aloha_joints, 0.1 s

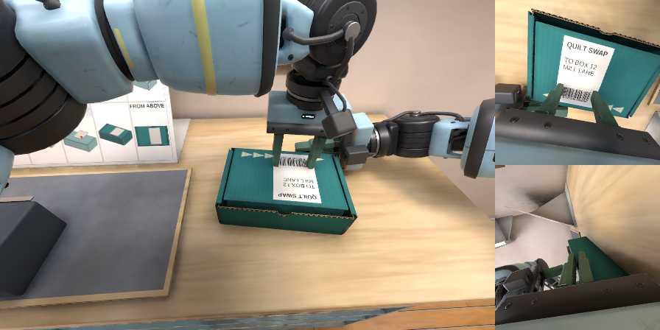R joints 147 54 -130 104 17 42 157, 532 -132 911, 8 98 -20, -1 -20 -98, 7. L joints 144 -5 -93 73 -70 91 70, 485 -103 929, -1 0 -100, 14 99 0, 53. Torso joints 279. Base. Head -3 46. Camera 232 -4 1181, 70 -4 -72, -5 -100 0
[2.516, -0.093, -1.620, 1.276, -1.224, 1.594, 1.224, 0.48, 2.558, 0.943, -2.268, 1.808, 0.305, 0.726, 2.734, 0.06, 0.279, 0.000, 0.000, 0.000, -0.051, 0.800]

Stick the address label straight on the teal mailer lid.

[2.508, -0.110, -1.628, 1.223, -1.235, 1.598, 1.189, 0.48, 2.558, 0.942, -2.268, 1.806, 0.305, 0.728, 2.734, 0.08, 0.279, 0.000, 0.000, 0.000, -0.050, 0.800]
